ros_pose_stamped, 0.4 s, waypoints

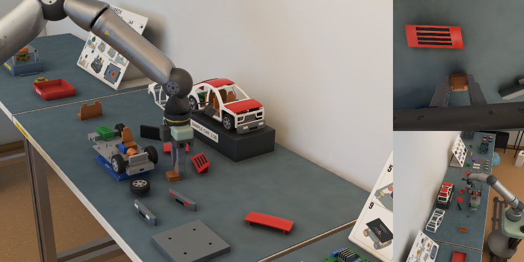R 558 -278 39, 0 0 -100, -22 -98 0, 29. Base. Camera -83 -1351 671, 50 77 -39, 84 -54 0
pose: {position: {x: 0.5580, y: -0.2778, z: 0.0394}, orientation: {x: 0.994, y: -0.109, z: -0.001, w: 0.000}}
gripper: {position: 0.0290}
base: {forward: 0.0000, left: 0.0000, turn_left: 0.000}

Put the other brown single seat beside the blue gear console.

pose: {position: {x: 0.5579, y: -0.2778, z: 0.0559}, orientation: {x: 0.994, y: -0.109, z: 0.000, w: 0.000}}
gripper: {position: 0.0002}
base: {forward: 0.0000, left: 0.0001, turn_left: 0.000}
